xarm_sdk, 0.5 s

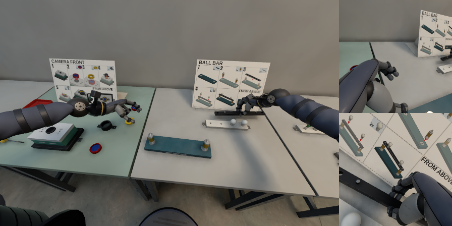R 689 -331 55, -1 11 -99, 99 13 1, 18, tips 15 29 124, 24 62 126, 6 62 125, -10 42 58, -22 41 52. L 506 231 136, -4 -76 -65, -100 5 0, 61, tips 15 -9 124, 24 -85 125, 6 -84 125, -10 -40 66, -21 -39 60. Camera 131 11 555, 70 10 -71, 14 -99 0
right.set_servo_cartesian([688.6, -330.6, 55.0, 179.6, -6.1, 97.3])
right.set_gripper_position(161)
right.move_thumb(14.8, 29.0, 124.0)
right.move_index(23.8, 62.0, 125.7)
right.move_middle(5.7, 62.3, 125.1)
right.move_ring(-9.9, 41.6, 57.6)
right.move_little(-21.6, 40.6, 52.3)
left.set_servo_cartesian([505.9, 230.8, 136.1, -180.0, -49.2, -92.7])
left.set_gripper_position(538)
left.move_thumb(15.1, -8.8, 124.4)
left.move_index(24.2, -84.8, 125.5)
left.move_middle(5.7, -84.2, 124.9)
left.move_ring(-10.0, -40.0, 66.2)
left.move_little(-21.1, -39.5, 59.8)

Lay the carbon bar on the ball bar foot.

right.set_servo_cartesian([638.9, -231.5, 95.0, 179.7, -5.9, 95.4])
right.set_gripper_position(31)
right.move_thumb(17.9, 56.8, 113.3)
right.move_index(21.5, 47.0, 120.5)
right.move_middle(5.2, 49.3, 119.1)
right.move_ring(-9.9, 42.2, 56.2)
right.move_little(-21.5, 41.2, 50.9)
left.set_servo_cartesian([505.4, 231.1, 136.3, -179.9, -49.2, -92.7])
left.set_gripper_position(539)
left.move_thumb(14.8, -9.1, 124.6)
left.move_index(24.3, -85.3, 125.3)
left.move_middle(5.8, -83.6, 124.9)
left.move_ring(-10.0, -39.9, 65.9)
left.move_little(-21.7, -39.6, 59.4)
